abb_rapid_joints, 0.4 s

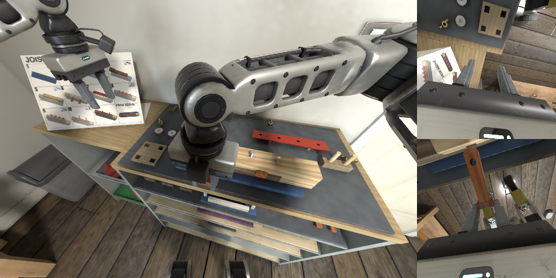R joints 101 14 -91 121 101 -85 -58, 274 9 131, -1 1 -100, -28 -96 0, 31. L joints 101 52 -81 85 96 -108 -70, 482 302 220, 0 0 -100, -97 26 0, 48. Torso joints 405. Base. Head 0 45. Camera 121 0 420, 71 0 -71, 0 -100 0
T_ROB_R: MoveAbsJ [101.3,14.1,-91.0,120.7,100.9,-85.3,-57.8], vmax, fine, tool0;
T_ROB_R: g_MoveTo 30.7;
T_ROB_L: MoveAbsJ [101.1,51.5,-81.5,85.3,95.6,-107.7,-70.0], vmax, fine, tool0;
T_ROB_L: g_MoveTo 47.8;
Set_torso [404.9];
Set_base [0.0,0.0,0.0];
Set_head [-0.1,45.0];

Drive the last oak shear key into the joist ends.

T_ROB_R: MoveAbsJ [97.0,13.6,-97.6,120.2,93.3,-80.3,-58.4], vmax, fine, tool0;
T_ROB_R: g_MoveTo 0.1;
T_ROB_L: MoveAbsJ [101.2,51.5,-81.4,85.1,95.7,-107.8,-70.0], vmax, fine, tool0;
Set_torso [403.3];
